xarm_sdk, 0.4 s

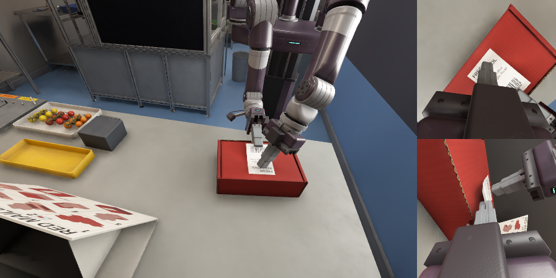R 561 75 95, 90 39 -21, 19 10 98, 0. L 644 112 108, 34 -26 -90, -60 -80 1, 0. Base. Camera 1033 126 527, -66 -33 -68, -45 89 0
right.set_servo_cartesian([560.6, 74.6, 94.8, 102.3, 0.6, 113.7])
right.set_gripper_position(3)
left.set_servo_cartesian([644.4, 112.1, 107.8, 179.5, -25.4, -36.4])
left.set_gripper_position(0)
base.move(0.0, 0.0, 0.0)

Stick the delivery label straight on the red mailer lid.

right.set_servo_cartesian([559.8, 74.8, 95.5, 102.3, 0.6, 113.7])
right.set_gripper_position(130)
left.set_servo_cartesian([648.1, 102.2, 91.4, 179.6, -25.8, -36.4])
base.move(0.1, 0.0, 0.0)
